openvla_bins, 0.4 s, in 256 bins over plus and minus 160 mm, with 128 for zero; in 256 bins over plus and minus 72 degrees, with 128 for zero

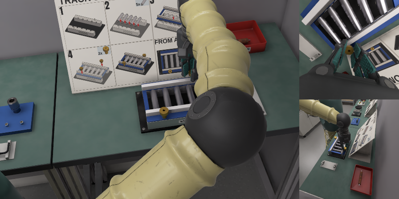R 129 -87 1099, 7 66 75, -71 -49 50, 22. Camera 1700, -7 -66 -74

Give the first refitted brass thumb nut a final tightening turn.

127 127 129 129 133 134 0
